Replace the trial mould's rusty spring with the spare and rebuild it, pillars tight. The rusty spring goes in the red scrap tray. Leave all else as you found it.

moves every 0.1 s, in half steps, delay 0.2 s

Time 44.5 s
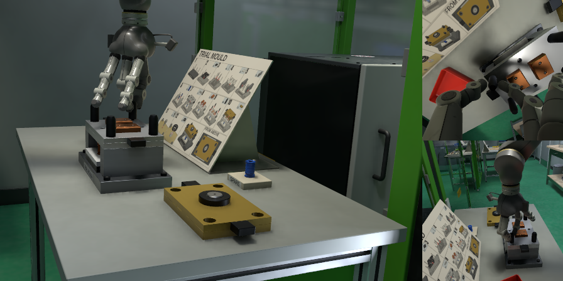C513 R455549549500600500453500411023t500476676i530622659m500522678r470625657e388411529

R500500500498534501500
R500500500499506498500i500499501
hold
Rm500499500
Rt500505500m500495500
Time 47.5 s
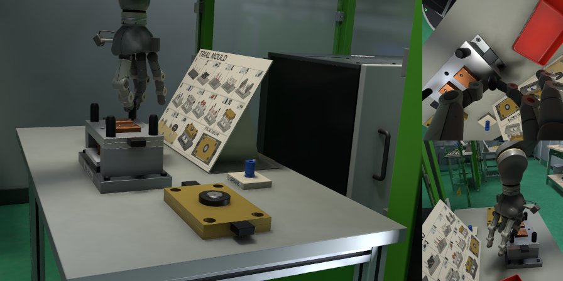C513 R455549549500600500515500599014t500480675i530598675m500517678r470594676e400413501

R503498501500396500500e517514465
R503498501500394500500
R502498499500396500500
R500500500500396500500
R500500500500408500500
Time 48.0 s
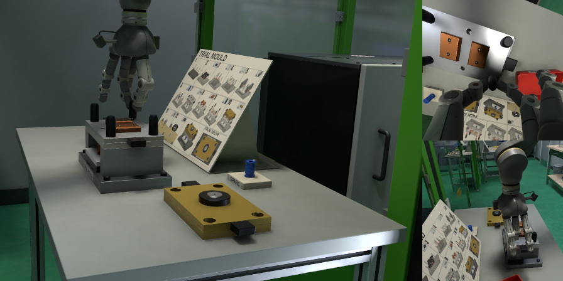C513 R455549549500600500424500565014t500481675i530598675m500517678r470594676e404417492

R500500500500450500500
R501502502500486500500
hold
R500500500
R500494500
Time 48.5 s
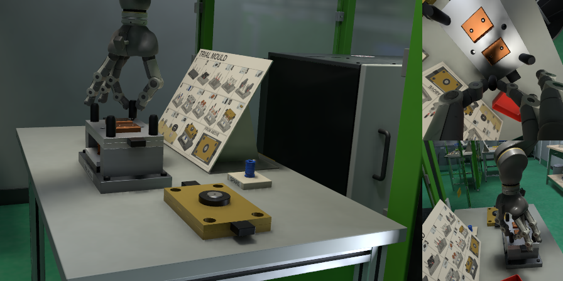C513 R455549549500600500404500526014t500481675i530598675m500518678r470594676e406419489

R500480500
R501462497
R499442487500502500500
R500430468500506500500
R502434435500516500500
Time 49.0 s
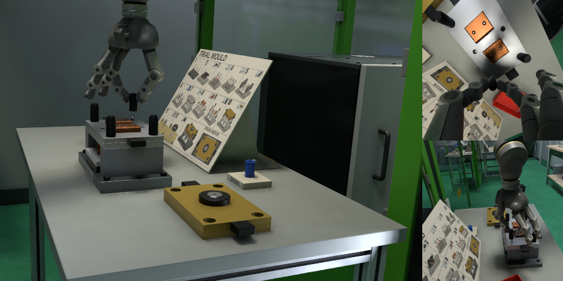C513 R456541548500600500404500527014t500481675i530598675m500517678r470594676e401415488

R504452404498530501500
R505476385499546503500e451476461
R506496380501560502500
R507510377500574500500
R505518381498586501500
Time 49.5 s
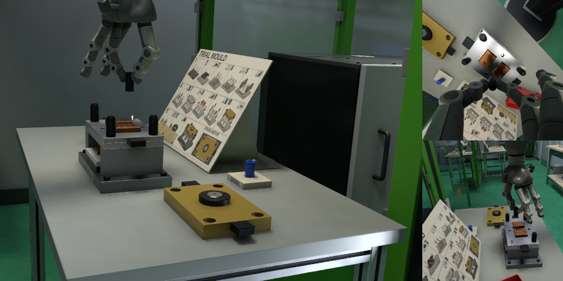C513 R457531519500600501424500565014t500481675i530598675m500517678r470594676e387406479

R506522382498594501500
R505526381500596500500
R505526381500596500500
R506528382498596501500
R506530382498598501500
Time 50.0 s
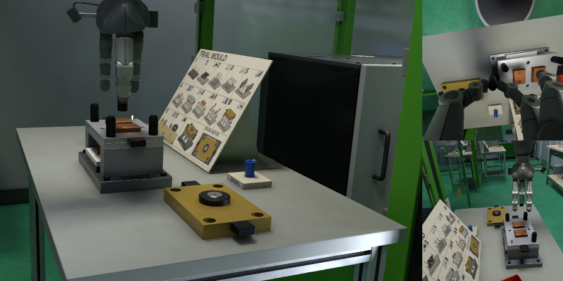C513 R458538485500600501505499600014t500481675i530598675m500517678r470594676e383405474

R506534384497596499500e515518469
R505538385497590499500e519522464
R504546388500580500500e524528466
R505554394499566498500e530536463
R506566400497550499500
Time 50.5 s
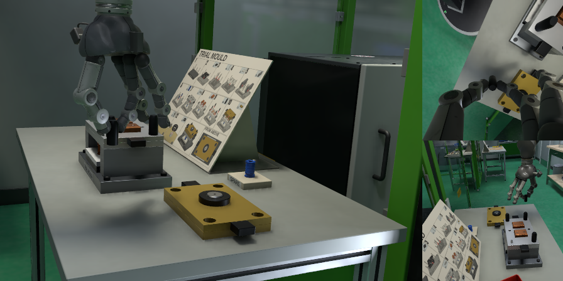C513 R460549454499600501579500562014t500481675i530598675m500517678r470594676e388411465

R504580413499534498500
R502590435499520498500
R502586462499508498500
R502574487
R502550499497498499500
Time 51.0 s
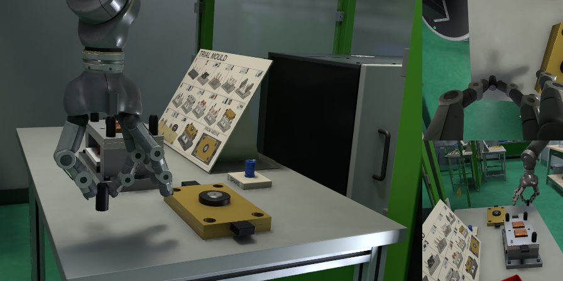C513 R461572435499600501591500540014t500481675i530598675m500517678r470594676e399426453

R501528502
hold
R499502503
hold
hold
